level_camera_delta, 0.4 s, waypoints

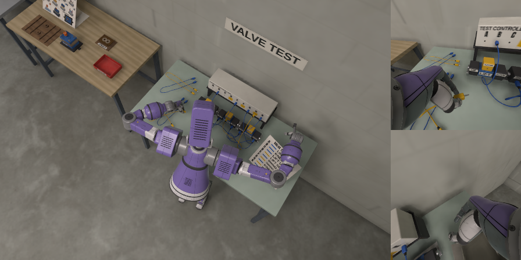R 682 1873 815, -40 79 47, 90 42 7, 14, tips 15 27 124, 15 68 125, 7 43 74, -10 40 66. L -45 2022 1063, 40 89 -19, -2 -20 -98, 2, tips 15 -35 123, 17 -58 124, 7 -45 62, -10 -43 56. Base. Camera 2198, 2 91 41, 100 -2 0

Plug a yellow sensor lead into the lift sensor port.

R500500500500500500500t500500500i500500500m500500500r500500499 L566500529488440499498t502483494i503518493m500501501r500500500 B500500500
